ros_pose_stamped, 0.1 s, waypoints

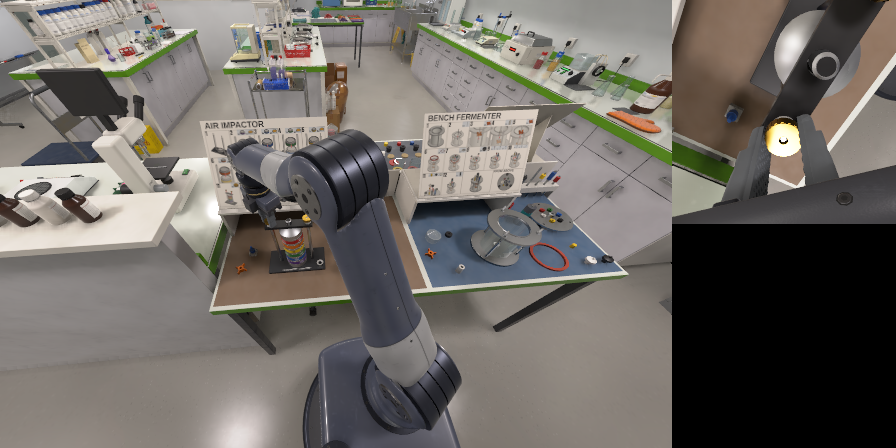R 495 302 240, 1 0 -100, -71 -70 -1, 25. Base. Head -6 49. Camera 19 147 751, 65 -7 -75, -11 -99 0
pose: {position: {x: 0.4949, y: 0.3024, z: 0.2397}, orientation: {x: -0.923, y: 0.385, z: -0.003, w: 0.004}}
gripper: {position: 0.0245}
base: {forward: 0.0000, left: 0.0000, turn_left: 0.000}
head: {pan: -0.106, tilt: 0.855}

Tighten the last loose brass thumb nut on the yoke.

pose: {position: {x: 0.4947, y: 0.3005, z: 0.2397}, orientation: {x: -0.896, y: 0.444, z: -0.001, w: 0.001}}
gripper: {position: 0.0173}
base: {forward: -0.0003, left: -0.0004, turn_left: 0.000}
head: {pan: -0.109, tilt: 0.851}
